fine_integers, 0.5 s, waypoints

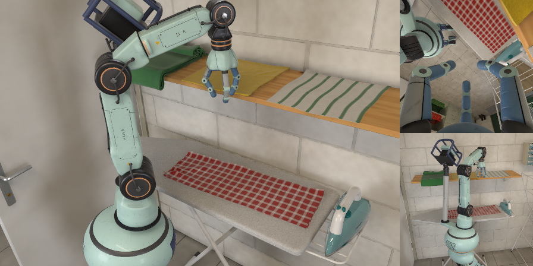R 287 24 1379, 0 0 -100, 87 -49 0, 48, tips 0 -32 146, 28 16 147, -28 16 147. Camera 116 -1027 1866, 7 86 -50, 99 -12 -7
28704,2375,137868,27151,15790,-50,4797,0,-3209,14647,2772,1604,14652,-2759,1589,14667

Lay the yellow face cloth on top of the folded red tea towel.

36848,13686,138333,27126,15920,-3,4819,0,-3221,14647,2766,1634,14600,-2751,1635,14619
